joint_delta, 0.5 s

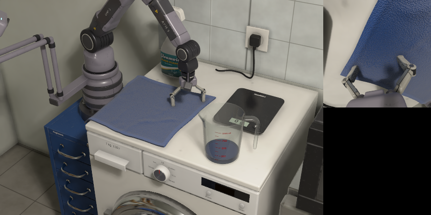R joints 11 35 102 0 43 35, 437 -88 3, 0 0 -100, -73 -69 0, 92. Camera 1103 -1327 939, -44 70 -56, 86 51 -3

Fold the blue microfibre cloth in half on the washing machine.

R455527448498525479500
